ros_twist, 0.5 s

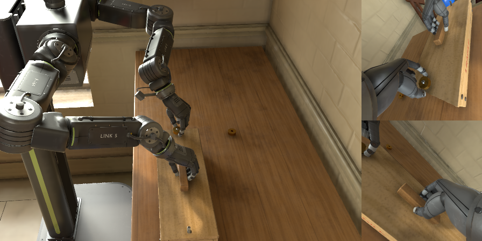R 410 -412 109, 0 2 -100, 100 9 0, 17, tips 13 24 105, 18 53 105, 4 53 105, -11 52 103, -23 52 91. L 407 -225 110, 1 0 -100, -77 64 -1, 13, tips 0 -22 104, 25 -58 106, 5 -37 58, -8 -34 52, -18 -34 48. Base. Camera 349 -1167 893, 6 78 -62, 100 -7 0

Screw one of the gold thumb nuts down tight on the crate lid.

right_twist: {linear: {x: 0.000, y: 0.000, z: 0.000}, angular: {x: 0.00, y: 0.00, z: 0.00}}
right_gripper: {position: 0.001}
right_thumb: {thumb_x: 0.000, thumb_y: 0.000, thumb_z: 0.000}
right_index: {index_x: 0.000, index_y: 0.000, index_z: 0.000}
right_middle: {middle_x: 0.000, middle_y: 0.000, middle_z: 0.000}
right_ring: {ring_x: 0.000, ring_y: 0.000, ring_z: 0.000}
right_little: {little_x: 0.000, little_y: 0.000, little_z: 0.000}
left_twist: {linear: {x: 0.000, y: 0.000, z: 0.000}, angular: {x: 0.00, y: 0.00, z: 0.00}}
left_gripper: {position: 0.000}
left_thumb: {thumb_x: 0.013, thumb_y: -0.026, thumb_z: -0.005}
left_index: {index_x: -0.011, index_y: 0.029, index_z: -0.003}
left_middle: {middle_x: 0.000, middle_y: 0.000, middle_z: 0.000}
left_ring: {ring_x: 0.000, ring_y: 0.000, ring_z: 0.000}
left_little: {little_x: 0.000, little_y: 0.000, little_z: 0.000}
cmd_vel: {linear: {x: 0.000, y: 0.000}, angular: {z: 0.000}}
